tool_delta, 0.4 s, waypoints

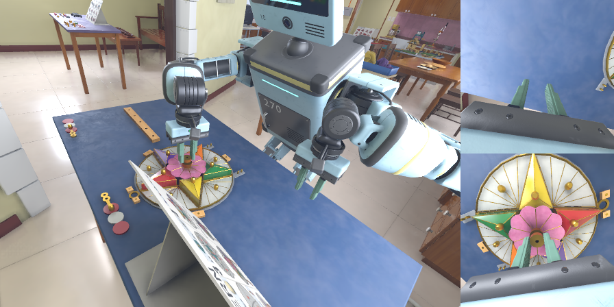R -75 423 545, 0 100 0, -84 0 -54, 26. L 255 388 417, 0 100 0, -71 0 71, 34. Base. Camera 495, 8 58 81, 99 -14 0

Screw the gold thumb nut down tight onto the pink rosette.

R500500502501500444515 L500500500 B500500500
